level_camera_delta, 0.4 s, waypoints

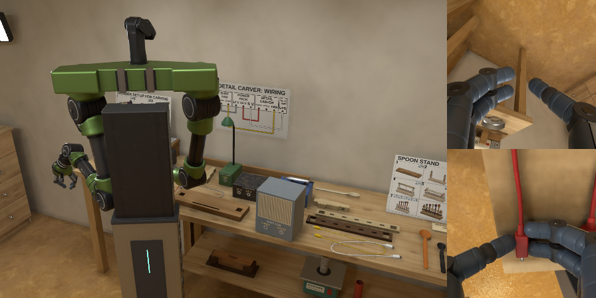R -393 1179 1901, 1 100 -4, 93 -3 -36, 9, tips 0 -14 130, 12 11 131, -12 13 131. L -771 993 1740, -4 95 31, -99 0 -14, 15, tips 0 17 145, 12 -16 146, -12 -16 146. Base. Camera 2030, 0 42 91, 100 0 0

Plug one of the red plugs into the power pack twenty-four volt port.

R500502500500500500491t500510494i500494495m500492495 L500500500500500500501t500500500i500500500m500500500 B500500500
